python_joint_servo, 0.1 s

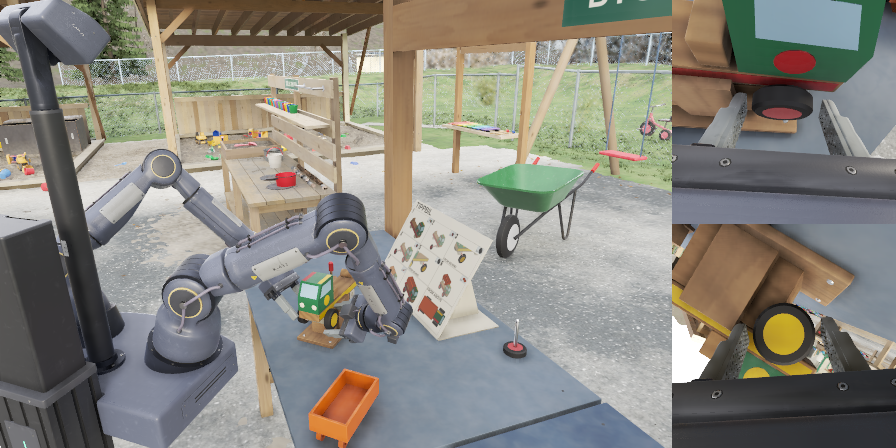R joints 76 45 21 95 30 69 -6, 361 -383 74, 39 83 -40, -80 10 -59, 66. L joints -37 69 4 87 58 26 71, 373 -282 82, -14 -72 -68, -99 13 7, 66. Torso joints 516. Base. Camera -657 -802 715, 88 35 -32, 36 -93 -4
right.servo_j([1.319, 0.788, 0.358, 1.667, 0.530, 1.196, -0.099])
right.gripper.move(0.066)
left.servo_j([-0.644, 1.197, 0.069, 1.510, 1.006, 0.462, 1.235])
left.gripper.move(0.066)
torso.move(0.516)
base.move(0.000, 0.000, 0.000)

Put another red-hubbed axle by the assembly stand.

right.servo_j([1.333, 0.778, 0.352, 1.643, 0.521, 1.235, -0.094])
left.servo_j([-0.636, 1.163, 0.062, 1.538, 0.999, 0.474, 1.237])
